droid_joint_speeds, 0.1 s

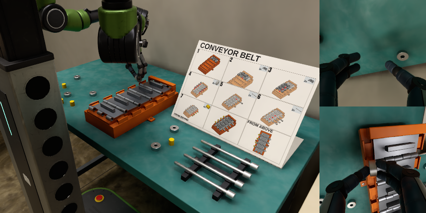R joints -39 -7 103 19 -81 128, 339 -3 942, 0 -27 -96, 0 -96 27, 9, tips 0 -12 145, 12 14 146, -12 13 146. L joints 0 0 93 -13 -65 -118, 530 195 939, 11 -36 -93, 61 76 -22, 47, tips 0 32 145, 12 -31 146, -12 -31 146. Torso joints 812. Base. Camera -366 -756 1379, 65 58 -50, 67 -75 0

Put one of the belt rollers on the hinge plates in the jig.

[-0.01, -0.01, -0.04, 0.00, 0.05, 0.00, 1.00, 0.000, 0.000, 0.000, 0.000, 0.000, 0.000, 0.000, 0.000, 0.000, -0.14, 0.68, -1.05, -0.72, -0.18, 0.36, 0.63, 0.000, 0.000, 0.000, 0.000, 0.000, 0.000, 0.000, 0.000, 0.000, 0.000, 0.000, 0.000, 0.00]
